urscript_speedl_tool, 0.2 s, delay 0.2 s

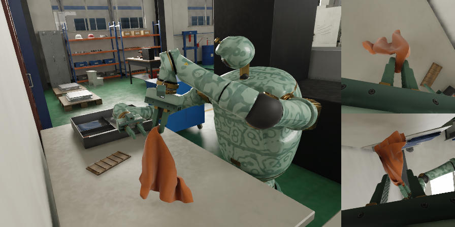R -160 381 866, 50 23 -83, 86 0 52, 36. L -58 275 667, -28 96 -9, -89 -22 41, 14. Base. Camera 570, -2 32 95, 100 7 0

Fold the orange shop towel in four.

speedl(in_tool([0.002, 0.012, 0.036, 0.01, -0.16, -0.03]), a=5) # right
rq_move(172) # right
speedl(in_tool([-0.002, 0.015, -0.129, -0.10, 0.12, -0.40]), a=5) # left
rq_move(245) # left
set_base([0.000, 0.000, 0.00])
